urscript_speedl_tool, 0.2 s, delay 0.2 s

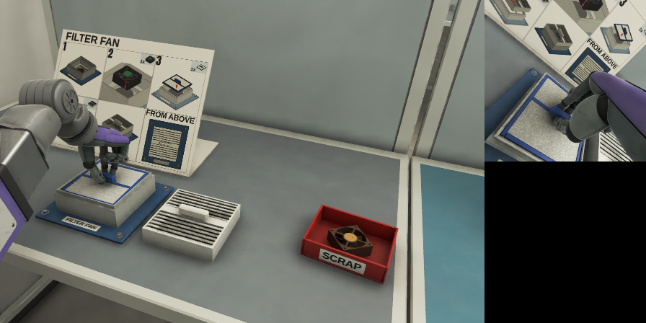R -256 444 693, 2 100 1, 34 -1 94, 8, tips 15 35 122, 23 58 122, 6 58 122, -8 28 64, -17 31 56. Base. Camera 514, 2 50 87, 100 -5 0

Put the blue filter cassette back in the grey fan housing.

speedl(in_tool([0.000, 0.000, 0.000, 0.00, 0.00, 0.00]), a=5)
rq_move(255)
set_thumb([0.005, 0.044, -0.018])
set_index([-0.002, -0.028, -0.005])
set_middle([0.000, -0.029, -0.014])
set_ring([0.000, 0.000, 0.000])
set_little([0.002, 0.002, 0.005])
set_base([0.000, 0.000, 0.00])
